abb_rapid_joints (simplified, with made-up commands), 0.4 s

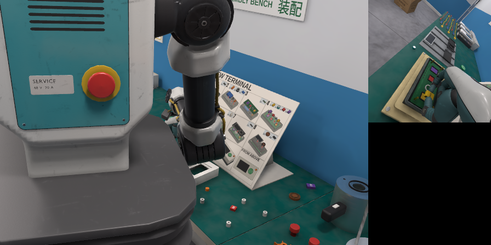R joints 17 12 76 27 -60 -27, 530 -282 42, 0 0 -100, 94 35 0, 3, tips 18 33 106, 18 58 108, 7 45 62, -10 43 56, -22 41 51. Torso joints 458. Base. Camera -538 -28 625, 88 -24 -41, -24 -97 5
MoveAbsJ [17.3,11.9,75.9,27.4,-59.7,-27.2], v10, fine, tool0;
g_MoveTo 3.1;
Set_thumb [18.0,33.3,106.4];
Set_index [18.2,58.0,108.3];
Set_middle [6.6,44.7,62.4];
Set_ring [-9.9,42.9,55.9];
Set_little [-21.6,41.3,50.9];
Set_torso [457.8];
Set_base [0.0,0.0,0.0];

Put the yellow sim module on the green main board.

MoveAbsJ [17.4,11.7,73.8,28.0,-57.9,-28.6], v30, fine, tool0;
g_MoveTo 0.0;
Set_thumb [17.7,38.9,103.7];
Set_index [19.3,51.1,104.8];
Set_middle [6.6,44.7,62.3];
Set_ring [-10.0,43.2,55.7];
Set_little [-20.9,40.4,51.6];
Set_base [-0.2,0.0,0.0];
